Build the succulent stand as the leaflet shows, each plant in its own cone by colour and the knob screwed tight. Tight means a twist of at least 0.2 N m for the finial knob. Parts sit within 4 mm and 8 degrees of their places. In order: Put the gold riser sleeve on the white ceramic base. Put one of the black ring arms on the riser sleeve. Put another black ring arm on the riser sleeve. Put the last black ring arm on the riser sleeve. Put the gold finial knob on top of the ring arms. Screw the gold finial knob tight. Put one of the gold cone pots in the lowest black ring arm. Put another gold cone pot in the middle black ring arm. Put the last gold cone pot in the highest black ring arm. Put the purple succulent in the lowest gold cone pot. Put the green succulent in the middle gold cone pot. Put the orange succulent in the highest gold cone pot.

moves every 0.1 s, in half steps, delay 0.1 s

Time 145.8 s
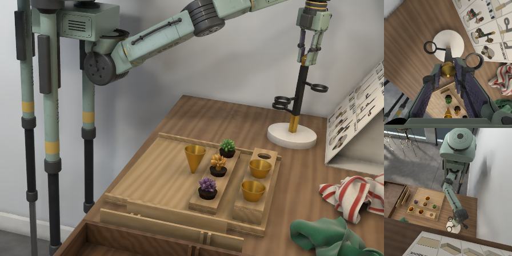C523 R597589612500600500565500424025e515561593

hold
hold
R500502500500500500514
R500502500500500500510
hold
R500500500
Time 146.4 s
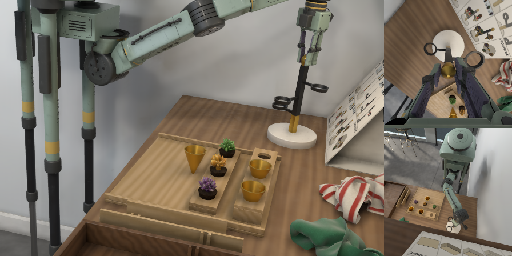C523 R597589612500600500563500422030e515561593

hold
hold
R500500500500476500500
R500500500500434500500
R499500498500404500500
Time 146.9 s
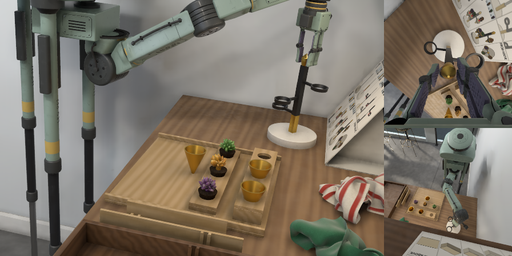C523 R597589612500600500572500431035e515561593

R500500500500392500500
R500500500500394500500e502504499
R500500500500394500500
R500498500500392500500
R501500497500392500500e502506499
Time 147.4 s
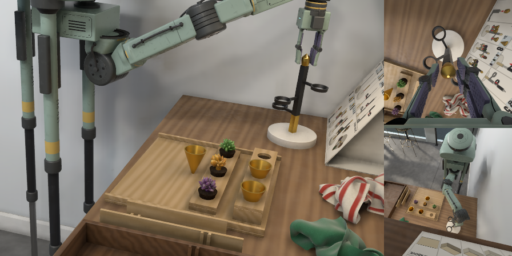C523 R596589612500600500597500522035e516563592

R502500499500394500500
R500500500500394500500
R500502500500392500500e501504497
R499502498500394500500
R500498500500392500500
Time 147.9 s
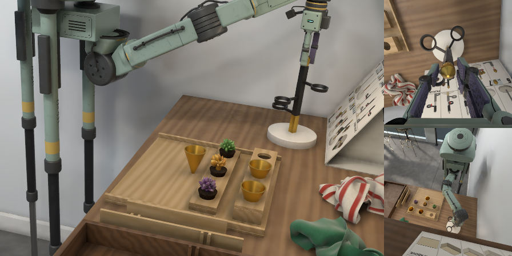C523 R597589612500600500534500594035e517565591

R500498500500392500500
R503500501499392498500e500502500
R500502500500390500500
R500500500500392500500
R501500502500394500500e502502499
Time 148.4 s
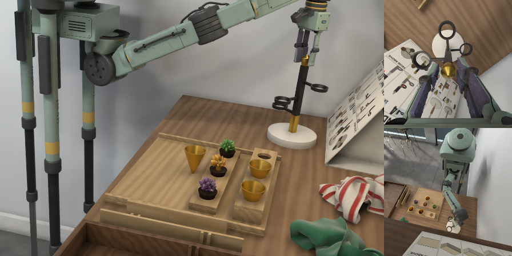C523 R597589612500600500439500579035e518567591

R501500502500392500500
R498500501500392500500
R500502500500392500500e501504497
R500500500499392498500
R501500502499392498500
